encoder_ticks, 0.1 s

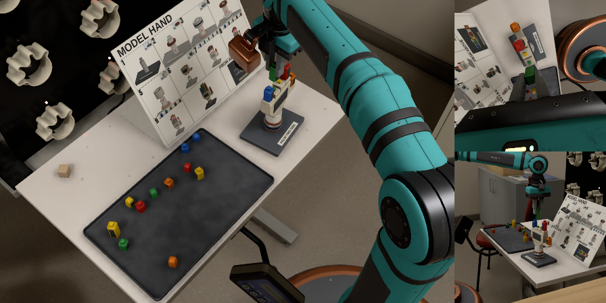R joints 47 -5 104 0 81 -118, 434 -395 253, 0 0 -100, -95 33 0, 19. Camera 155 405 1089, 26 -52 -81, -90 -44 -1
2579,1990,3228,2047,2974,709,19

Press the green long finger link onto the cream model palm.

2584,1995,3244,2048,2954,596,11
